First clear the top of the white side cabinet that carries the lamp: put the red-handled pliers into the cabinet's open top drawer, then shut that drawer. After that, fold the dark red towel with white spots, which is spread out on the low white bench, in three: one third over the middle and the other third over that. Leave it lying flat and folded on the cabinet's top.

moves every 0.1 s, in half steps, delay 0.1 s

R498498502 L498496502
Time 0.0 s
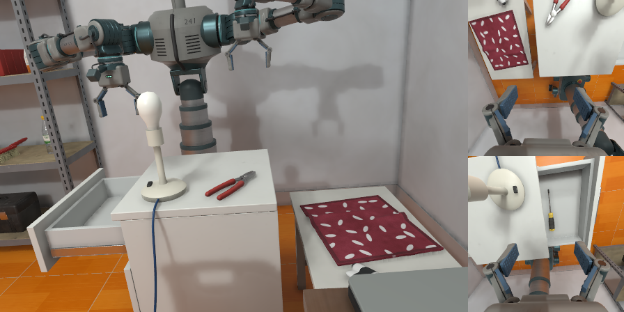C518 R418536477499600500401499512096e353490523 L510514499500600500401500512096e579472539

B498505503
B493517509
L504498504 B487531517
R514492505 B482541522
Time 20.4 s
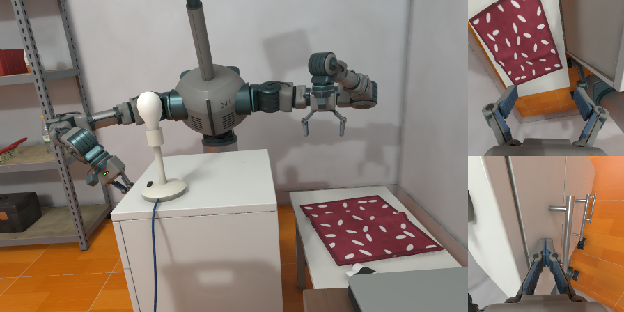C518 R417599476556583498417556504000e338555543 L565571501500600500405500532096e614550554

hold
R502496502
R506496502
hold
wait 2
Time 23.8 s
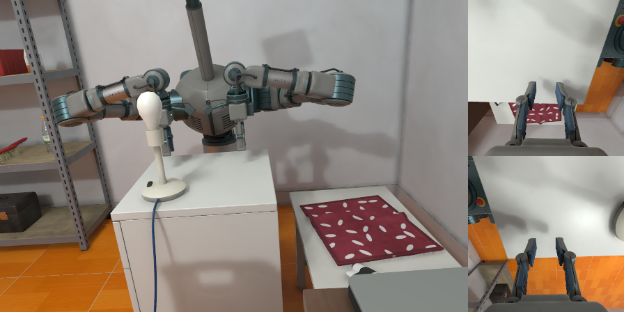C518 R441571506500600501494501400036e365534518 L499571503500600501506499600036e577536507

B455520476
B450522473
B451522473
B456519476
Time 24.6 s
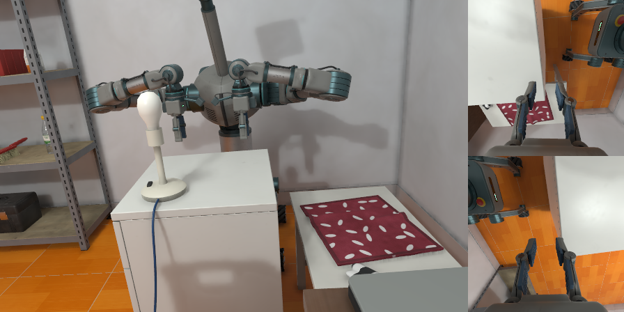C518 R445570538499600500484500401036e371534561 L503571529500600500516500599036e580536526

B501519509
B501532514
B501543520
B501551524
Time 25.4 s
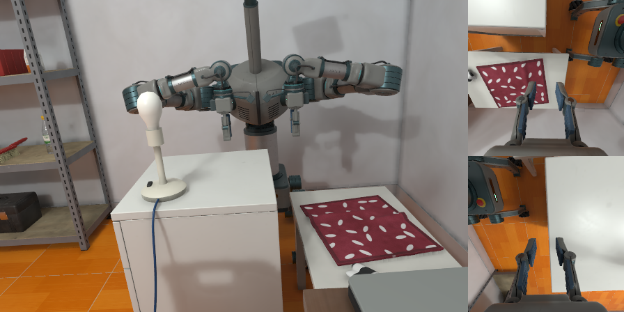C518 R497571528499600500496500400036e422534540 L556571526500600500503500600036e634536533

B500564531
B500560529
B500555526
B501547523
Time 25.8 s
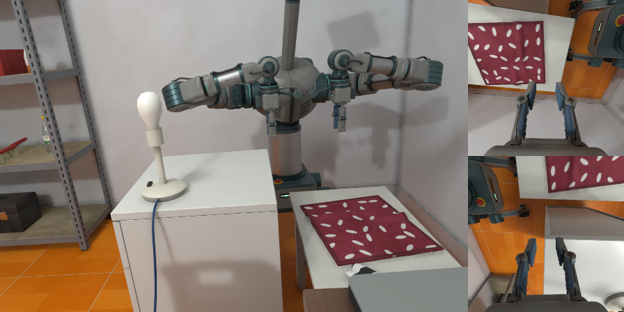C518 R538571525499600500506500400036e456534531 L596571528499600500494500600036e669536542

B501537519
B500527514
B500517508
hold
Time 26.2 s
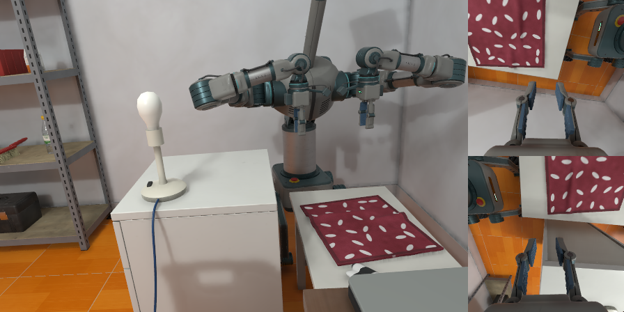C518 R552570525499600500510500400036e473534528 L611571530499600500490500600036e685535547

hold
hold
hold
hold
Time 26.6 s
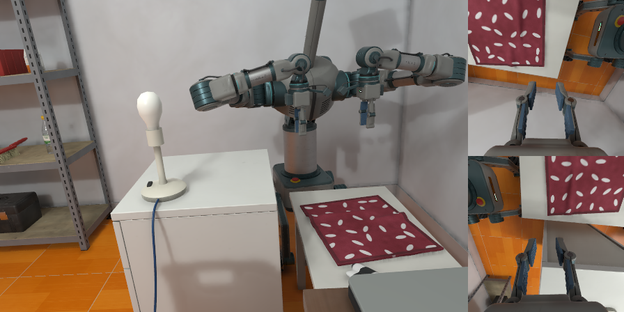C518 R551571524500600500510500400036e473534527 L609571530500600500490500600036e685535547

B500500500
Re498486504
Re489462513
Re489446519 L498496502
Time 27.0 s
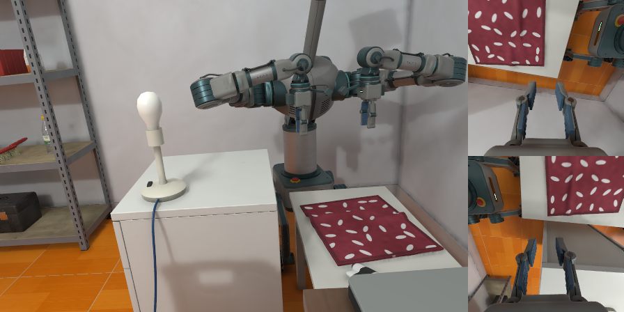C518 R552571524499600500510500400036e473529528 L610571530500600500490500600036e686536547

Re493444520
Re495442524
Re501442524
Re505444524
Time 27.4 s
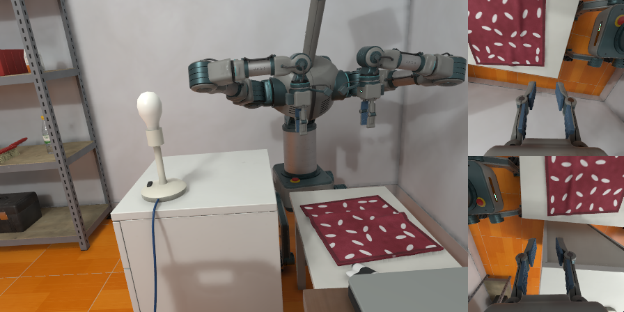C518 R551571524499600500509500400036e472516534 L610571530500600500490500600036e686536547

Re507458518
hold
hold
R500502502 L500502502
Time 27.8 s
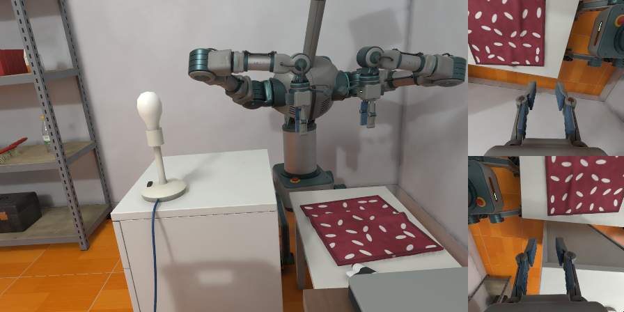C518 R551571524499600500509500400036e473510537 L610571530500600500490500600036e686536547

R502532500e501534480 L502532502
R504566498e504556468 L506566500
R506590496500498500500e508560466 L510592499
R508600496e514554469 L510600499e510536506
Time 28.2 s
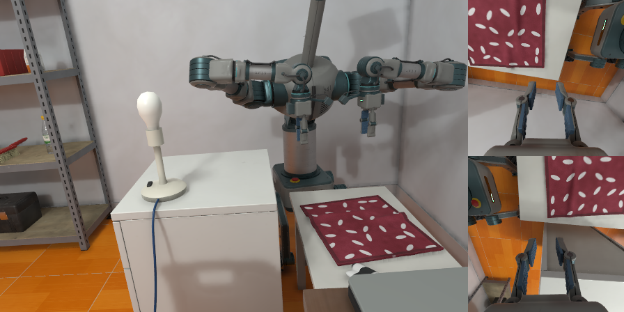C518 R553587523499600500510500401036e474519532 L611587530500600501490499600036e688543548

R508604496e517554471 L512604501e513562511
R508606494e517556473 L512604499e511576513
R508604496e519558475 L512606501498498500500e509566514
R506606498e519562477 L512608501e507558514
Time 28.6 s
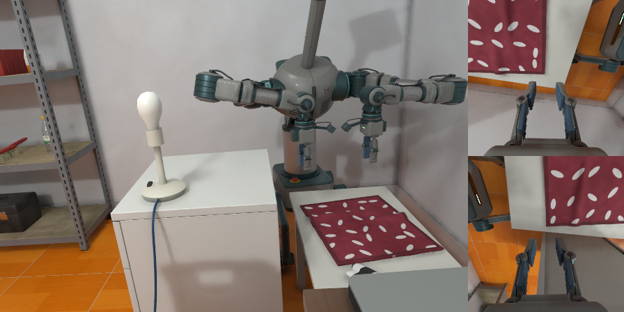C518 R554611522499600500510501401036e478531526 L614611529500600500489500599036e690556551

R506608496e523566477 L510608499
R506604496498498498500e519566483 L510604499
R504592498e519558487 L506592500
R502574500 L504574500
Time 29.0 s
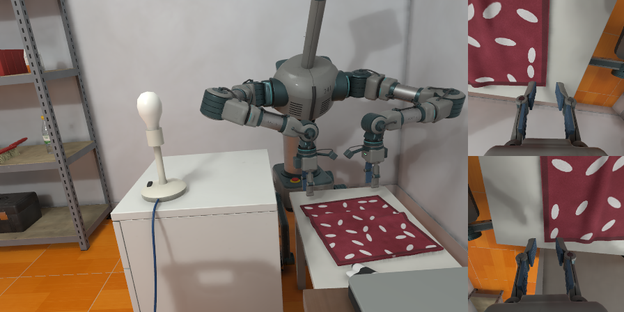C518 R555633521499600500511500401036e483544522 L615633528500600501489499599036e691567553

R500552500 L502552502
R500534500 L500532502
R500514502 L498514502
hold
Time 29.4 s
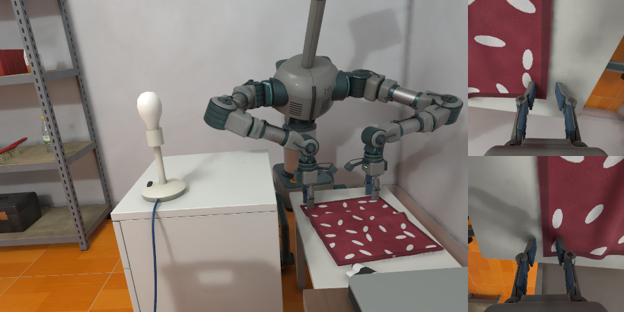C518 R556639521500600499511499401036e484549521 L615639528500600499489501599036e690571554

hold
hold
R500502498 L500506500504500500497
R500502494502500500490 L500504496
